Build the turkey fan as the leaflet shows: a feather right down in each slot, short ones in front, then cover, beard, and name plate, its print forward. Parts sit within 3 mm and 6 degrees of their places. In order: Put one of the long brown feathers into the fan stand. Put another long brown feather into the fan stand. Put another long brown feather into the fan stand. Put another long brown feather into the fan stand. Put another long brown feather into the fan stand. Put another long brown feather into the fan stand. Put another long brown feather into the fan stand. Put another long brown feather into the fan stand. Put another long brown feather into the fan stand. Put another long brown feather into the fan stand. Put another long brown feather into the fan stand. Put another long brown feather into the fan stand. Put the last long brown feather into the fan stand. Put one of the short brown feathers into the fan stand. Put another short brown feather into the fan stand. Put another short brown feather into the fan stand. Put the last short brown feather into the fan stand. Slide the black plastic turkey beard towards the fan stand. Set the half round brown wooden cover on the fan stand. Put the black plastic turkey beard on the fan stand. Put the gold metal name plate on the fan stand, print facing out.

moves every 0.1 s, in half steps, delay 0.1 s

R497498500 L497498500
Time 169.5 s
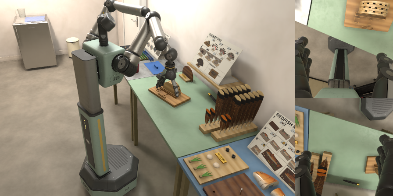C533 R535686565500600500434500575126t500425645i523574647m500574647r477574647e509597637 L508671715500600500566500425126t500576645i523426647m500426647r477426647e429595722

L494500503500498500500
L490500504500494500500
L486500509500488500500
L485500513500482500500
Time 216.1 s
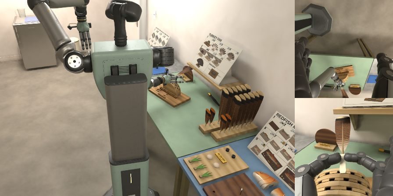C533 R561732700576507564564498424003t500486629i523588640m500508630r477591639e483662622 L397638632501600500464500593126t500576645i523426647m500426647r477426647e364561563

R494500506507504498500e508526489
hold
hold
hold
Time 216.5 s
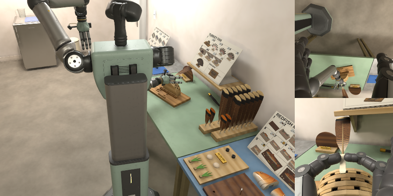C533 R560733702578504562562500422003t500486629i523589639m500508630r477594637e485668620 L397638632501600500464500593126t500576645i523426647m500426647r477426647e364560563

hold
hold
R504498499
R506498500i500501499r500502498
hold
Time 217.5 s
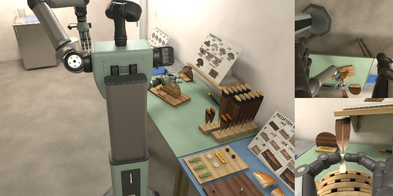C533 R560733702578504563563500422003t500486629i523590638m500508630r477591638e486667621 L397638632501600500464500593126t500576645i523426647m500426647r477426647e364560563

Re521496515
hold
hold
hold
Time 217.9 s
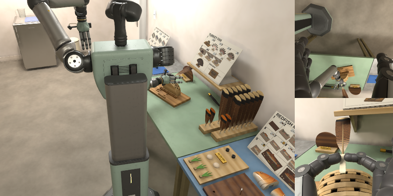C533 R560733702578504563563500422003t500486629i523590638m500508630r477591638e488666623 L397638632501600500464500593126t500576645i523426647m500426647r477426647e363560563

hold
B497506500
B491517500
R497496494 B484530500
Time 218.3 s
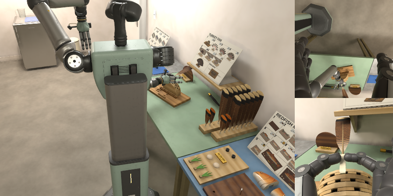C533 R560733702578504563563500422003t500486629i523590638m500508630r477591638e488666622 L397638632500600500464501593126t500576645i523426647m500426647r477426647e363560563

B479541500
B475549500
B473552501
Rm500498499 B475549501
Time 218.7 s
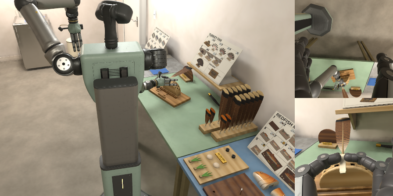C533 R542733687578504563563501422003t500486629i523590638m500508630r477591639e468666606 L380637617501600500464500593126t500576645i523426647m500426647r477426647e343560546

B479542500
B484531499
B491518500
R511504503
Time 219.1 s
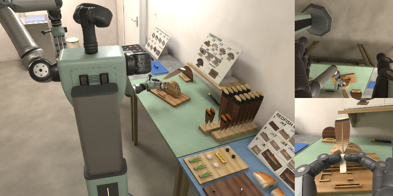C533 R528732676578503563563500422003t500486629i523590638m500508630r477591639e458667597 L365638606501600500464500593126t500576645i523426647m500426647r477426647e333560539

Rt500502499m500498500
Rt500501500i500512491m500501501r500512491 B500500500
Rt500504500m500498501
Rt500505500
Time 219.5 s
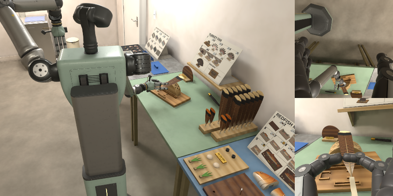C533 R528734676578504563563500422000t500488629i523593637m500506630r477593637e456667596 L366638607500600499464501593126t500576645i523426647m500426647r477426647e332560538

hold
Rt500501499m500498499
Rt500502499i500496503m500496498r500499501
Ri500494505r500497502
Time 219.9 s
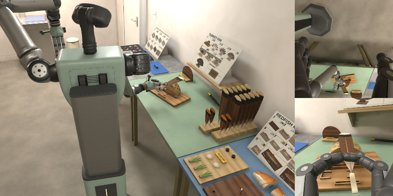C533 R527733675578504563563500422000t500491629i523602630m500506631r477601631e456666596 L364637605501600500464500593126t500576645i523426647m500426647r477426647e331560537

Ri500494505m500496498r500496503
Ri500494504r500497503 L503498497
Ri500494504r500494504
Ri500495504r500494504
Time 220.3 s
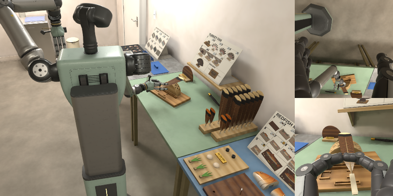C533 R528733676578504563563500422000t500491629i523595635m500505631r477597634e456666596 L365638606500600500464501593126t500576645i523426647m500426647r477426647e331560537

hold
Rr500497502
hold
Ri500500499
